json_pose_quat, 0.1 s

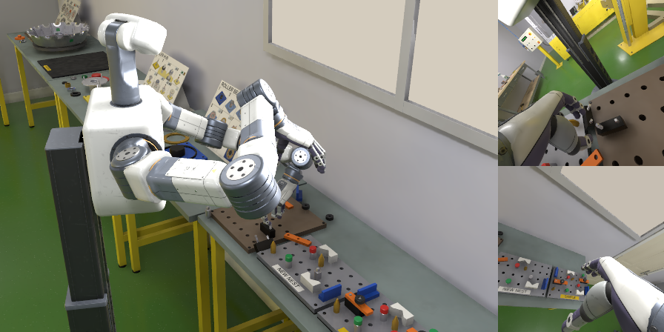R 460 -150 454, 0 0 -100, 100 0 0, 96, tips 15 -12 123, 21 106 124, 4 106 125, -13 107 122, -28 104 102. L 479 213 84, -3 -2 -100, 86 51 -4, 39, tips 15 -19 125, 23 -74 126, 6 -74 126, -10 -40 66, -22 -39 59. Base. Camera 133 -1459 1126, 14 88 -44, 99 -16 -1
{"right": {"position": [0.460, -0.150, 0.454], "rotation": [0.000, -0.707, -0.707, 0.000], "gripper": 0.096, "thumb": [0.015, -0.012, 0.123], "index": [0.021, 0.106, 0.124], "middle": [0.004, 0.106, 0.125], "ring": [-0.013, 0.107, 0.122], "little": [-0.028, 0.104, 0.102]}, "left": {"position": [0.479, 0.213, 0.084], "rotation": [0.008, -0.492, -0.870, 0.016], "gripper": 0.039, "thumb": [0.015, -0.019, 0.125], "index": [0.023, -0.074, 0.126], "middle": [0.006, -0.074, 0.126], "ring": [-0.010, -0.040, 0.066], "little": [-0.022, -0.039, 0.059]}, "base": [0.000, 0.000, 0.000]}

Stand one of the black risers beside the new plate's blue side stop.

{"left": {"position": [0.469, 0.244, 0.071], "rotation": [0.013, -0.552, -0.834, 0.017], "little": [-0.021, -0.039, 0.059]}}
